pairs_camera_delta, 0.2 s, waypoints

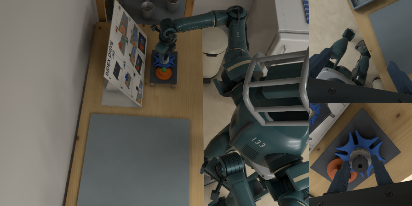R 49 -224 1641, -3 46 89, 57 -72 39, 41. L 216 272 1184, -2 45 89, -76 -58 28, 110. Base. Camera 1460, 3 -46 -89

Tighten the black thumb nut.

R: position x=+0 y=+0 z=+0 rotation rx=+0.5 ry=-9.2 rz=-17.8 | L: position x=+0 y=+0 z=+0 rotation rx=+0.0 ry=+0.2 rz=+0.7 | base forward=+0 left=+0 turn_left=+0.0
